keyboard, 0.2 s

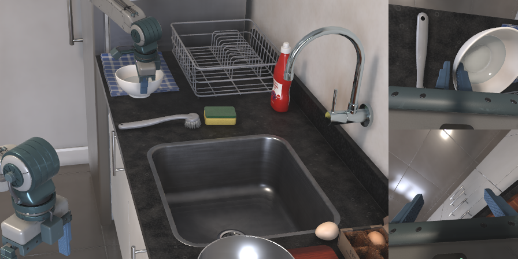R -236 762 850, 0 100 0, 52 0 85, 110. L -123 858 1761, -6 96 26, -23 -27 94, 11. Camera 1847, 2 49 87, 100 -4 0

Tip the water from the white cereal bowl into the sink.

L> d8 r1 s4 x11
